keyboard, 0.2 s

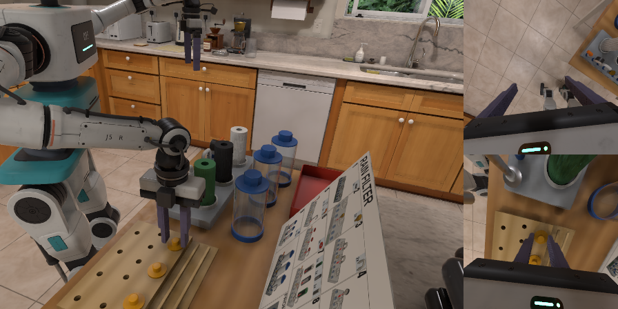R -104 498 508, 0 100 0, 97 0 -23, 36. L -145 241 1204, 0 100 0, 35 0 -94, 128. Base. Camera 536, 3 47 88, 100 -5 0

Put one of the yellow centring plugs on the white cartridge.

R> f2
